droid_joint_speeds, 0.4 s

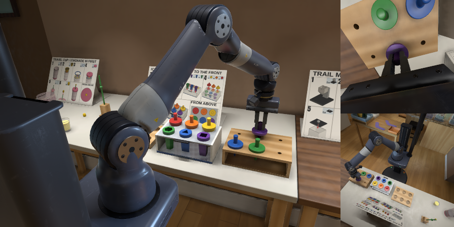R joints 29 57 60 0 62 -29, 562 -280 120, 0 0 -100, 0 100 0, 15. Torso joints 547. Base. Camera -326 -326 596, 81 39 -43, 41 -91 -6

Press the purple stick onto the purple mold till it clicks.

[-0.10, -0.40, 0.27, 0.00, 0.13, 0.10, 0.94, 0.000, 0.000, 0.000, 0.000]
